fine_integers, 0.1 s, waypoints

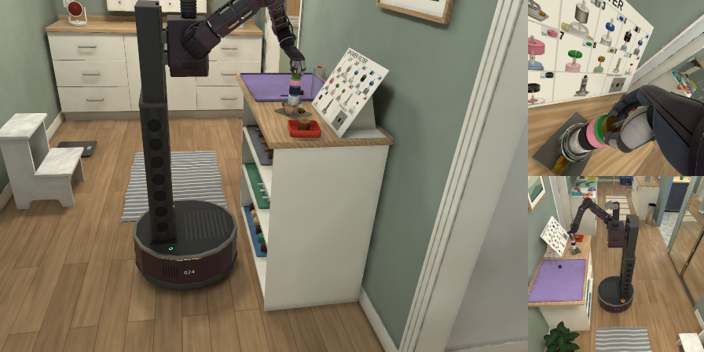R 489 -94 1035, 0 0 -100, 53 -84 0, 22, tips 12 23 104, 20 56 105, 5 58 105, -8 36 47, -18 35 43. Base. Camera -34 -1785 1463, 21 86 -46, 98 -21 5
48897,-9365,103471,30164,8743,-27,2184,1217,2273,10398,2014,5586,10453,544,5848,10483,-824,3580,4697,-1837,3518,4291,0,0,0

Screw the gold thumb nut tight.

48849,-9361,103466,30731,6632,-50,787,1504,4605,9489,1820,4501,10161,473,4374,9889,-828,3591,4668,-1784,3456,4262,-9,4,2
